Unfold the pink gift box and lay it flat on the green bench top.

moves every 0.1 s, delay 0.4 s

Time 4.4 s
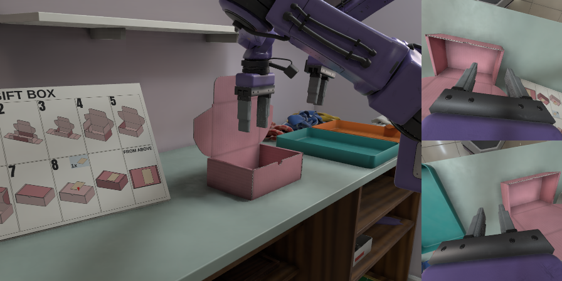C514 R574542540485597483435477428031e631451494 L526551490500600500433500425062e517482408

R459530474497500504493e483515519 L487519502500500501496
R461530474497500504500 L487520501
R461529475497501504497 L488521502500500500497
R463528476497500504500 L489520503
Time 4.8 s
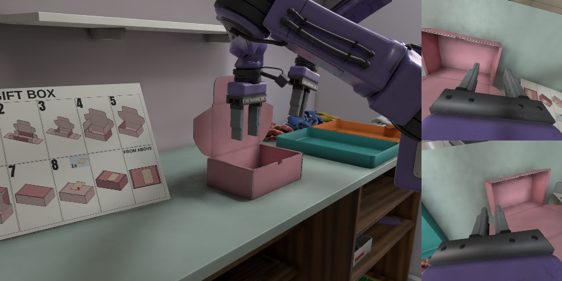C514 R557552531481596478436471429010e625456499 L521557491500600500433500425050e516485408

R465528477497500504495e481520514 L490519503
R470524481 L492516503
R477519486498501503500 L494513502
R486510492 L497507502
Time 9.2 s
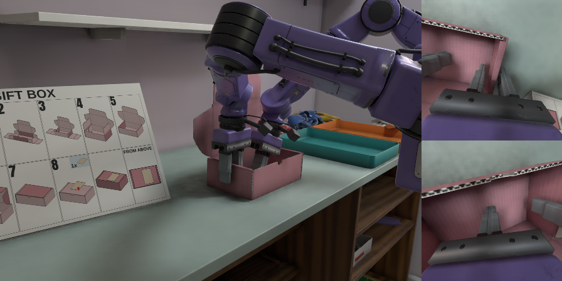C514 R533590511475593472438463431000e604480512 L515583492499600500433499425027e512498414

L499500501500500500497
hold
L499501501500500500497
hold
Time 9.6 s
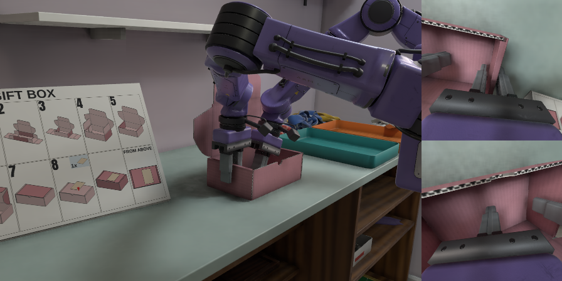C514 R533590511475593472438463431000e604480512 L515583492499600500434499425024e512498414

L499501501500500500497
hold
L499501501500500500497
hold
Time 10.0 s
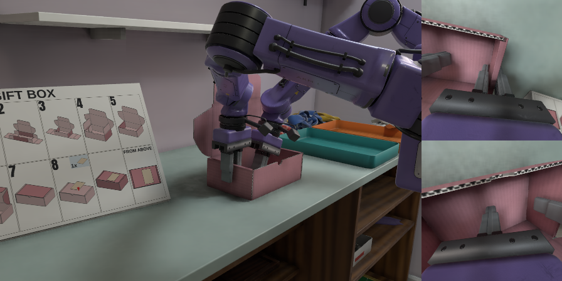C514 R533590511475593472438463431000e604480512 L515583492499600500434499425018e512498414

hold
hold
hold
hold
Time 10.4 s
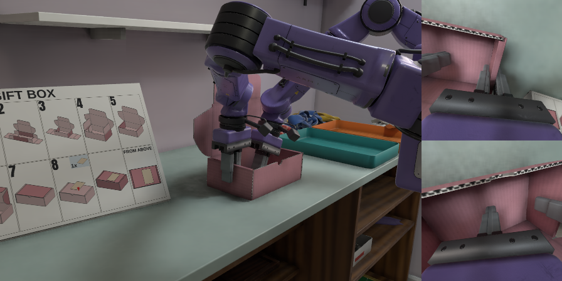C514 R533590511475593472438463431000e604480512 L515583492499600500433499425014e512498414

hold
L498502502
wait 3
L498500502
R500509500 L498499503
L497497503
L498496503
L498495502
R501508500 L499494502
L499493502
L500493502
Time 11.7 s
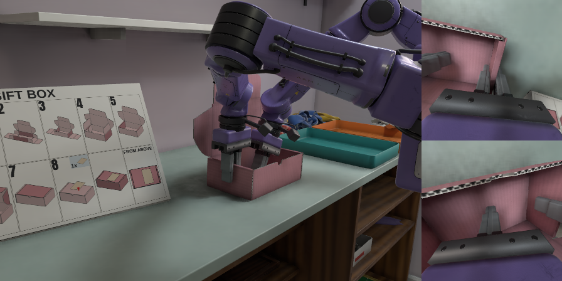C514 R533590511475593473438463431000e604480512 L514583492499600500433499425014e512498414

hold
R501509499
R501508499
hold
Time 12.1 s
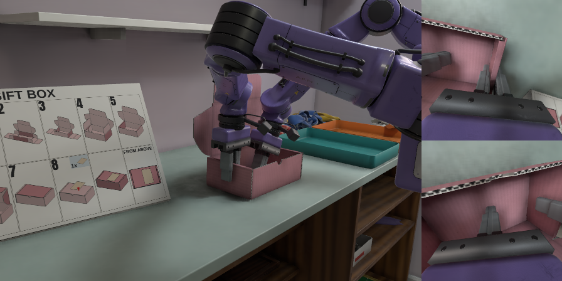C514 R533590511475593472438463431000e604480512 L514582493499600500433499426014e512497414

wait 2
R501509499
R501511499
R501513499
R501514499
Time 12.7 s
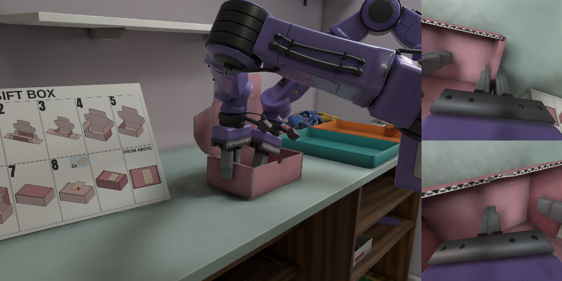C514 R533590511475593473438463431000e604480512 L514581493499600500433499425014e512497414

R501514499
R501514499 L500497502
R501514499
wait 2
R501515499 L500497502
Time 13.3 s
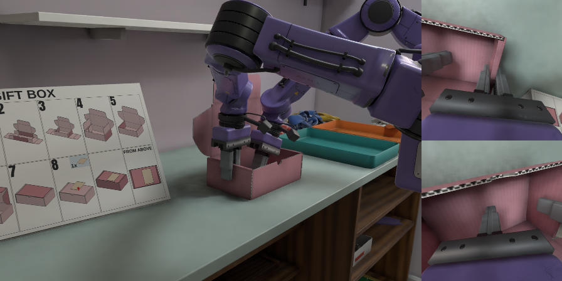C514 R533590511475593472438462431000e604481512 L514582493499600500433499426014e512497414

L500496502
L500495502
L500494502
L500494502
L500494502
L500494502
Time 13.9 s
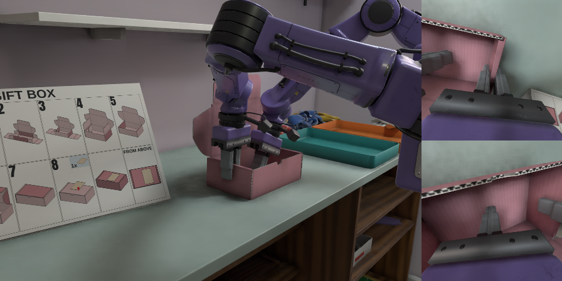C514 R533590511474593472438462431000e604481512 L514581493499600500433499426014e512497414

L500494502
hold
hold
hold
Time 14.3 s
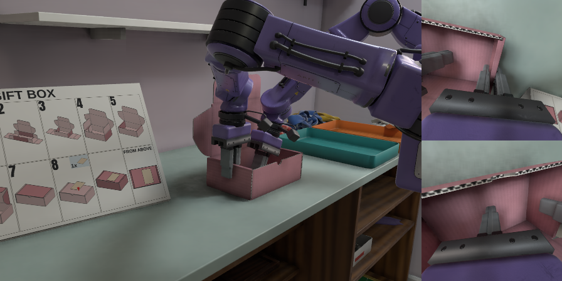C514 R533590511474593472438462431000e604481512 L514580492499600500433499426014e512496413

hold
L499502501499500499497
R501516499 L499502501499500499500
L498502502500500500500
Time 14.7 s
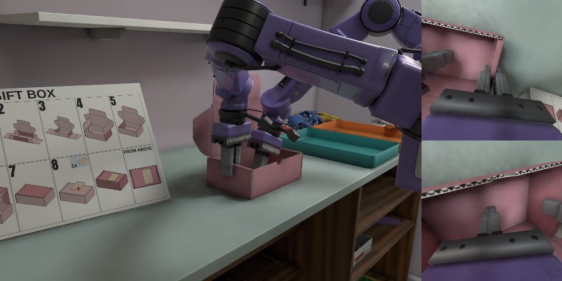C514 R533590511474593472438462431000e604481512 L515578493499600501433500426013e512496413

L499502503500500500497
hold
hold
hold
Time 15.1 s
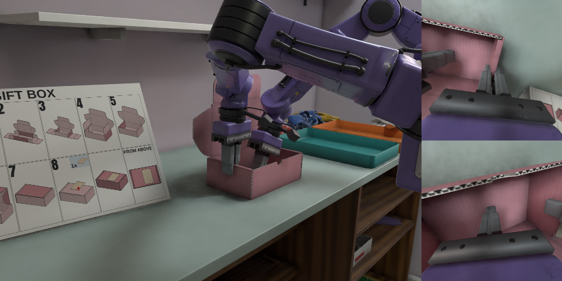C514 R533590511474593472438462431000e604481512 L514578492499600500433499426010e512496413

R499504500498500500500
R499506497497500501500
R497505495494500502500
R494504492493500504500
R491503488491500506500
R487503484490500508500
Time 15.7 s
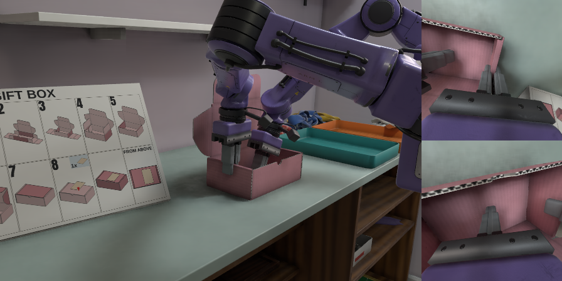C514 R533590511474592471439461431000e605481513 L514578493499600500433499426009e512496413

R486504484489500509500
R484504483488500509500
R483504482489500509500
R483505480490500508500
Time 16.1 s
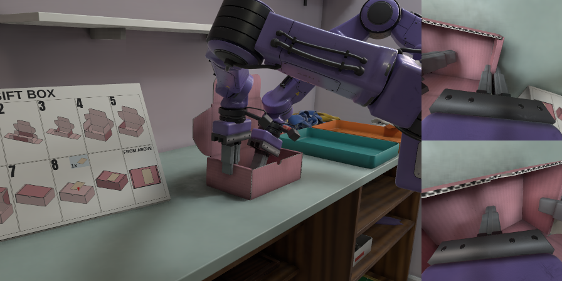C514 R531589510468588464441452435000e607482519 L514578493498600500433499426009e512496413

R484506481491500507500
R486506482493499506500
R490506487495499504500
hold
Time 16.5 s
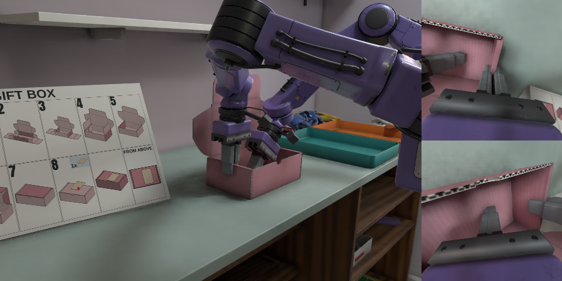C514 R527589505460580455446439441000e608487526 L514578493498600500433499426009e512496413

hold
hold
hold
hold
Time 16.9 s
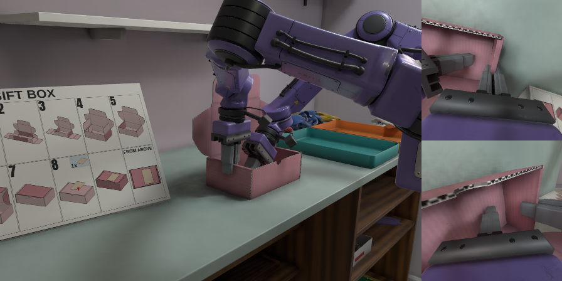C514 R524589502456575451450434445000e609491529 L514578493498600500433499426009e512496413

R498508496
R499511496
R500513497
R500514498
R500515498
R500515498
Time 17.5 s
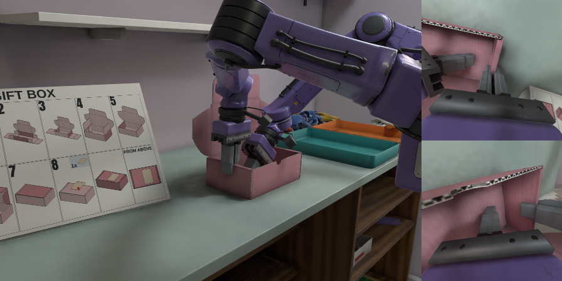C514 R523589502455574450450433445000e609491529 L514578493498600500433499426009e512496413

R500516498
hold
hold
L500501501
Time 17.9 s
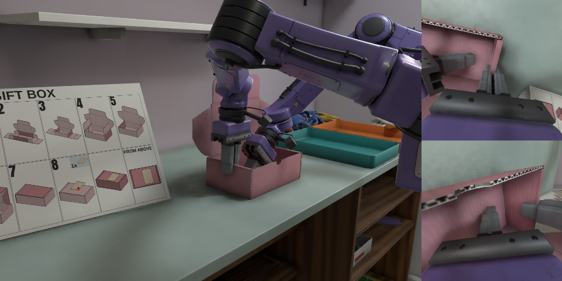C514 R523589502455573450451432445000e609492530 L514578493498600500433499426009e512496413

R500517498 L500500501
L500499501
L500498501
L500497501
L500496500
L500495500
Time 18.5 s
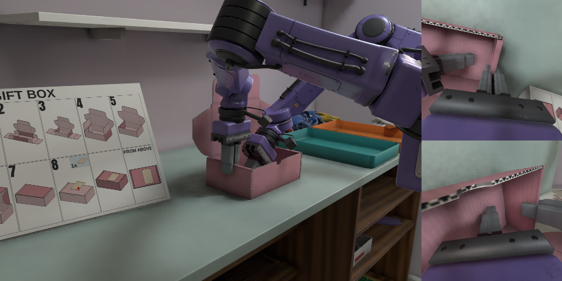C514 R523589502454573449451431446000e609493531 L514578493498600500433499426009e512496413

L500493500
hold
L500492500
R501516498
L500492500
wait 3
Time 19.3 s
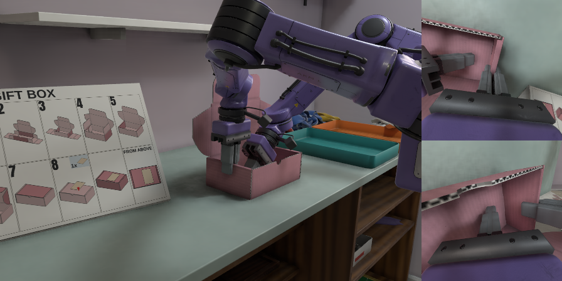C514 R523589502454573449451431446000e609493531 L514578493499600501433500426009e512496413

L500492500501499499500
L499492500503499497500
L499492500504500496500
L499491500505500495500
L498491500505500495500
L498491500505499495500
L498491501505499495500
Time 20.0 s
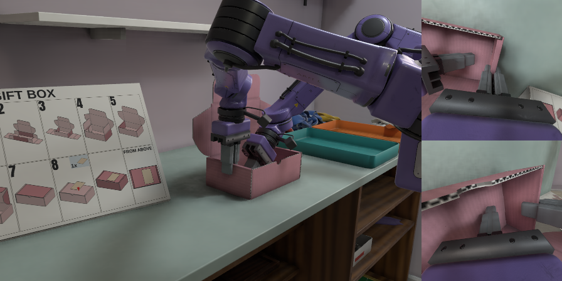C514 R523589502454573449451431446000e609493531 L514578493500600503433502426009e512496411

L498491501505499495507
L498491501506500494500
L498492501506500494507
hold
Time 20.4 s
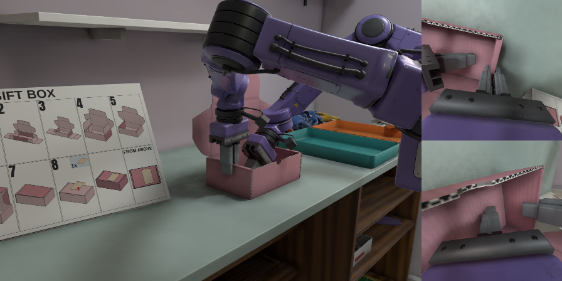C514 R523589502454573449452431446000e609493531 L514578493504600507433508426010e511497409

L498493501503500498507
hold
hold
hold
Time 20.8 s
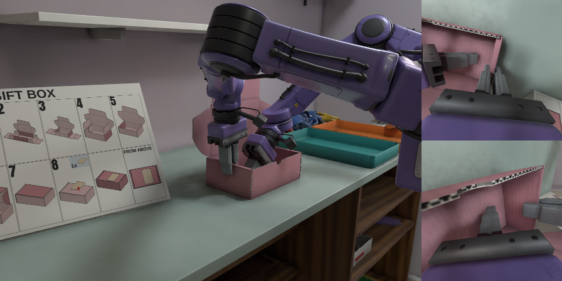C514 R523589502454573449452431446000e609493531 L514577493510599512434515427012e510499406

hold
hold
hold
hold
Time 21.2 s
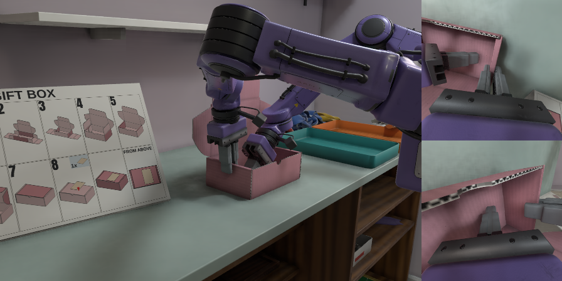C514 R523589502454573449452431446000e609493531 L514577493509599513434516427012e510499405

L498499501499499500508
L498500501498499501514
L498502501496499502509
L498507500494500503500
R500517498 L497507501493500504500
L497506501493500505500
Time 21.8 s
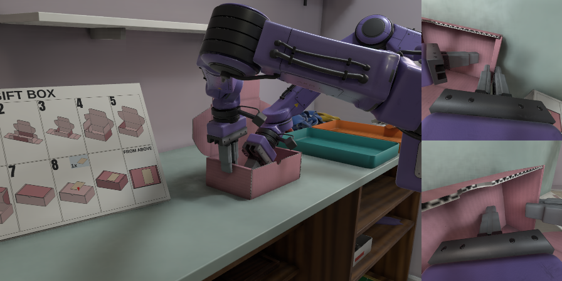C514 R523589502454573449452431446000e609493531 L514576493509599513434516426024e510498405

L498505501493500505500
L498505501494500505500
L497504502495500504500
L497504502496500503500
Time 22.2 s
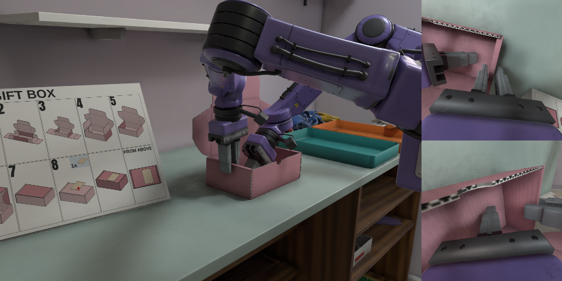C514 R523589502454573449452431446000e609493531 L514577493504600506434507425020e511497410

hold
hold
L497502501499500500500
hold
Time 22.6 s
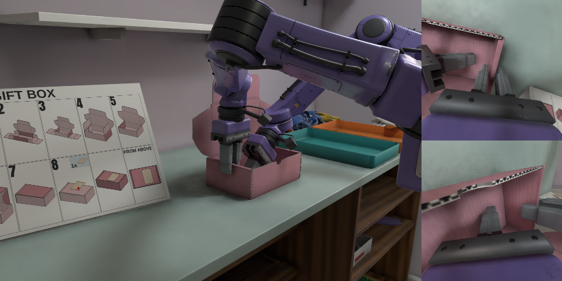C514 R523589502454573449452431446000e609493531 L514578493499600499434499425020e513496414

hold
L497502501500500500479
hold
hold
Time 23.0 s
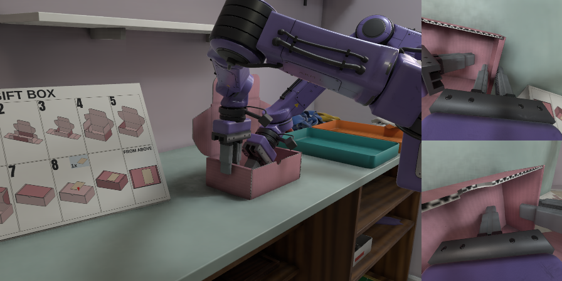C514 R523589502454573449452431446000e609493531 L514578493498600498434497425020e513495415

L498502502
hold
hold
L498501502
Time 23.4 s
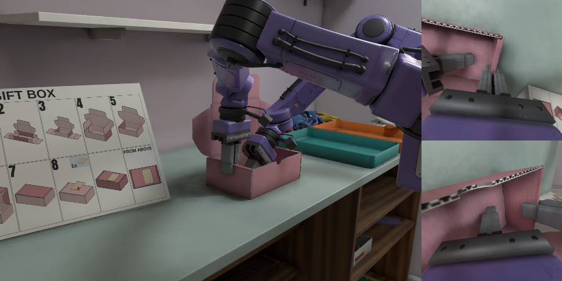C514 R523589502454573449452431446000e609493531 L514578493498600499433498425008e513495414

L498500502
L497499502
L497497502500500499500
L497496502
L497494502
L497492503500499499500
L497491503
L497491503501499498500
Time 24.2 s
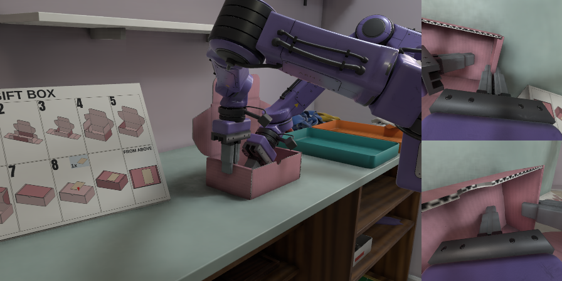C514 R523589502454573449452431446000e609493531 L514578493499600499433499426008e513496414

L497491503
L498491503503499497500
L498490503503499496500
L498490503505499495500
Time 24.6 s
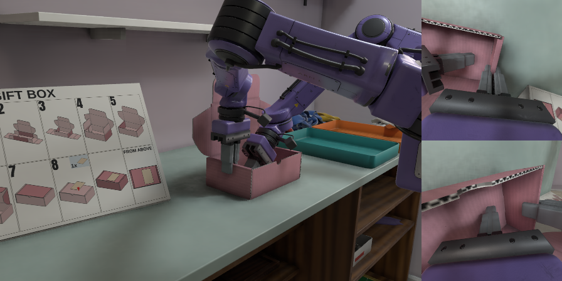C514 R523589502454573449451431446000e609493531 L514578493499600500433499426008e512496413

L498490503505499494500
R501518498 L499490503506499494500
R501517498 L499490503506499494500
L499490503507499494500
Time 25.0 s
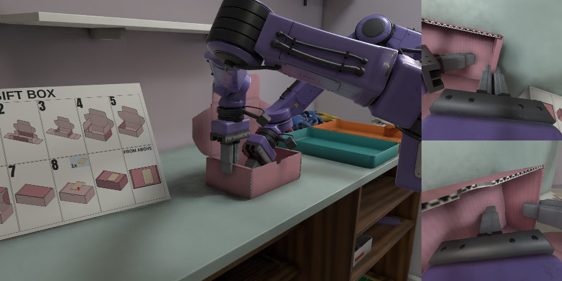C514 R523589502454573449451431446000e609493531 L514578493502600502433502426009e512496412

L499490503507499493500
L499490503506499494500
L499491502505499495500
L499491502504499496500
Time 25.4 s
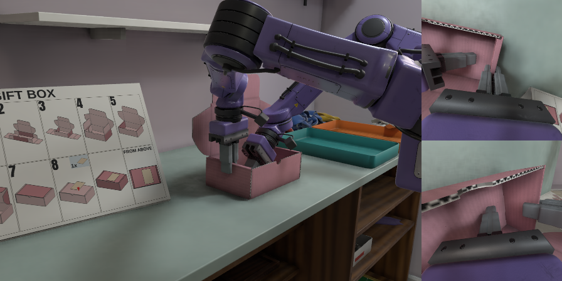C514 R523589502454573449451431446000e609493531 L514578493505600505433507426010e511497410

hold
hold
hold
hold
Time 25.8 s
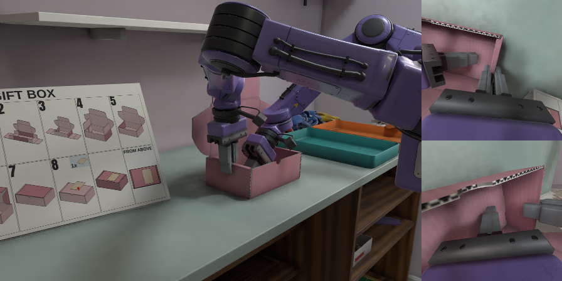C514 R523589502454573449451431446000e609493531 L514578493508599509433512426010e510498408

L499491502503499496500
L499491502504499496500
L499491502505499495500
L499491501506499494500
L499491501506499493500
L499492501507499493500
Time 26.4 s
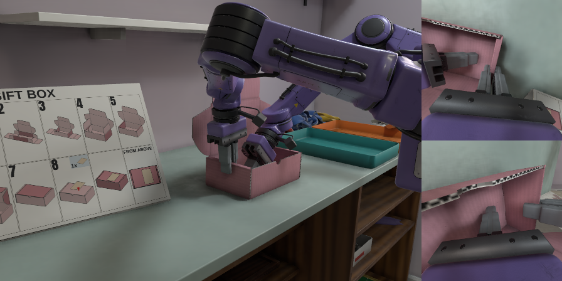C514 R523589502454573449451431446000e609493531 L514577493508599509433512426011e510499407

L499492501507499493500
L499492501507499493500
L500492502506499494500
L500492502505499494500
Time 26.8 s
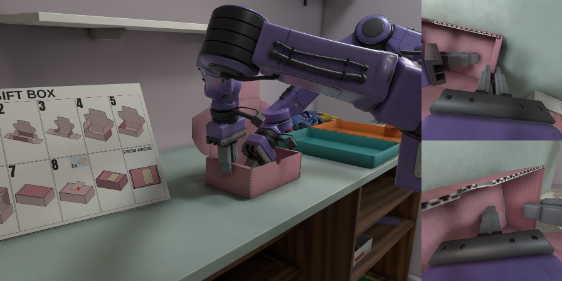C514 R523589502454573449451431446000e609493531 L514577493511599513434517427012e509500405

L500492502505499494500
hold
L500492502
hold
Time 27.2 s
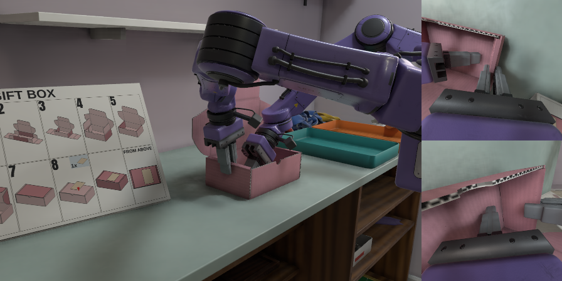C514 R523589502454573449451431446000e609493531 L514577493517597519435525428013e508502402

hold
hold
hold
hold
